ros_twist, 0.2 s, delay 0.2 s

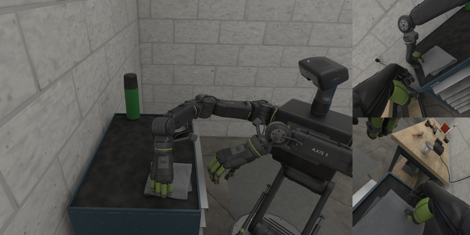R 634 -254 46, -12 -11 -99, 69 70 -16, 28, tips 15 26 124, 21 68 125, 4 69 126, -12 69 122, -27 71 109. L 537 -105 142, 12 -12 -99, -70 69 -17, 26, tips 15 -26 124, 21 -67 125, 4 -68 126, -13 -68 122, -28 -70 109. Camera 1040 188 673, -61 -62 -49, -72 70 2

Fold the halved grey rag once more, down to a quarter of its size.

right_twist: {linear: {x: 0.001, y: -0.003, z: -0.002}, angular: {x: 0.00, y: 0.00, z: 0.00}}
right_gripper: {position: 0.028}
right_thumb: {thumb_x: 0.000, thumb_y: 0.000, thumb_z: 0.000}
right_index: {index_x: 0.000, index_y: 0.000, index_z: 0.000}
right_middle: {middle_x: 0.000, middle_y: 0.000, middle_z: 0.000}
right_ring: {ring_x: 0.000, ring_y: 0.000, ring_z: 0.000}
right_little: {little_x: 0.000, little_y: 0.000, little_z: 0.000}
left_twist: {linear: {x: 0.000, y: 0.000, z: 0.000}, angular: {x: 0.00, y: 0.00, z: 0.00}}
left_gripper: {position: 0.027}
left_thumb: {thumb_x: 0.000, thumb_y: 0.000, thumb_z: 0.000}
left_index: {index_x: 0.000, index_y: 0.000, index_z: 0.000}
left_middle: {middle_x: 0.000, middle_y: 0.000, middle_z: 0.000}
left_ring: {ring_x: 0.000, ring_y: 0.000, ring_z: 0.000}
left_little: {little_x: 0.000, little_y: 0.000, little_z: 0.000}
